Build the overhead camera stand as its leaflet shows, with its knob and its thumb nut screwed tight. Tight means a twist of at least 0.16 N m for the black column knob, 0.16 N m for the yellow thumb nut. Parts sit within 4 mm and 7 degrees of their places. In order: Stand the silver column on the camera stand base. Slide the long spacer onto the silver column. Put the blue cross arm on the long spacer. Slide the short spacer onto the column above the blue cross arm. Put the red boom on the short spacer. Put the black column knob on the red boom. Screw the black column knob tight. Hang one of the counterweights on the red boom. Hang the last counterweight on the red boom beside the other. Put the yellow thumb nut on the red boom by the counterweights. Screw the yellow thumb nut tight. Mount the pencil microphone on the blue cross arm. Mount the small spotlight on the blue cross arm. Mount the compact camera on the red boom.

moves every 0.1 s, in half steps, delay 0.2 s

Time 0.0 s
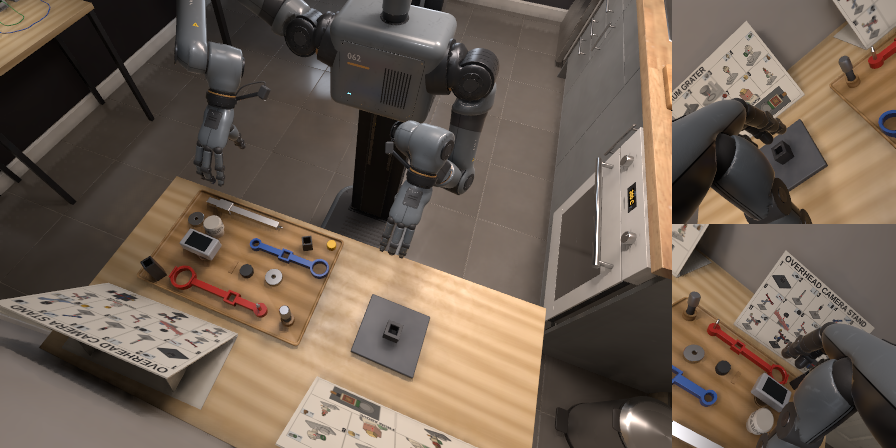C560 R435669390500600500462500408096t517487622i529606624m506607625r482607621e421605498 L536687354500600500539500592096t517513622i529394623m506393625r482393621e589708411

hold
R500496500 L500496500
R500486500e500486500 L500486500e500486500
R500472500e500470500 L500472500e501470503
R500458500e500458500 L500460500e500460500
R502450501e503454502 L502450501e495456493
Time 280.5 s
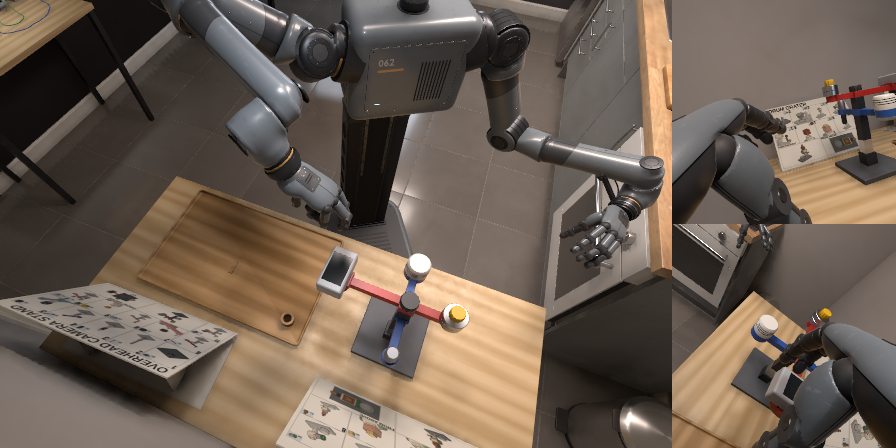C560 R492652344497600502591504460086t517495623i528598625m506598625r487540566e426585425 L646694348430567474530560574096t517513622i529394623m506393625r482393621e627690438

hold
hold
hold
hold
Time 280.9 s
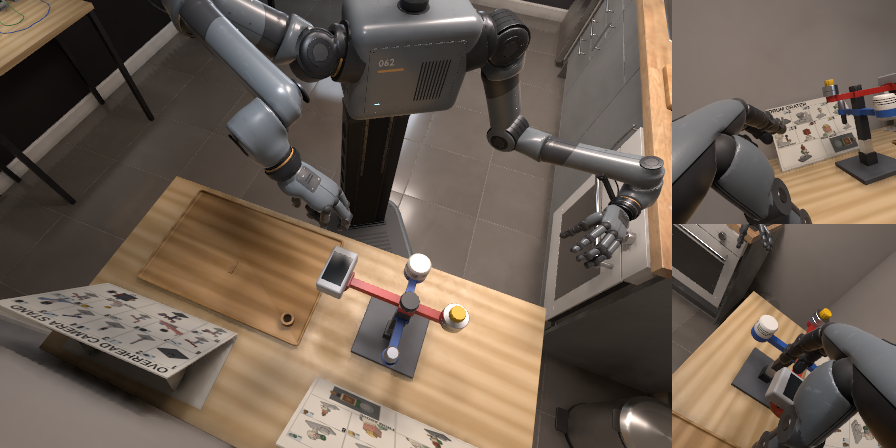C560 R492652344497600502591504460086t517495623i528598625m506598625r487540566e426585425 L646694348430567474530560574096t517513622i529394623m506393625r482393621e627690438

hold
hold
hold
hold
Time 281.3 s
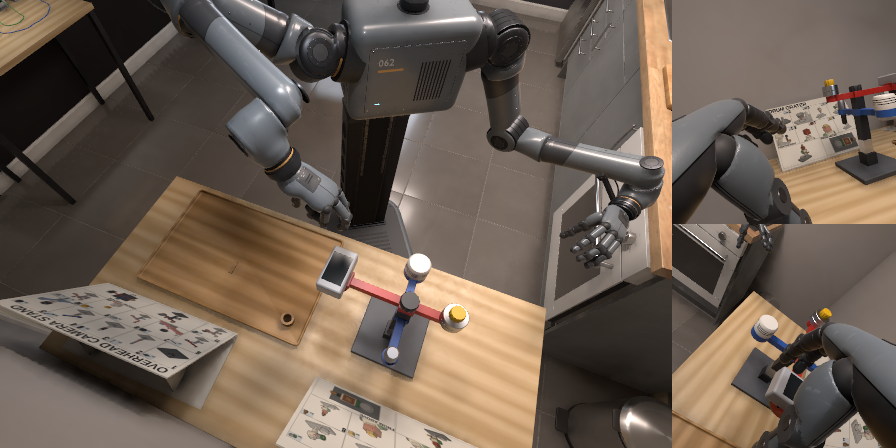C560 R492652344497600502591504460086t517495623i528598625m506598625r487540566e426585425 L646694348430567474530560574096t517513622i529394623m506393625r482393621e627690438

done
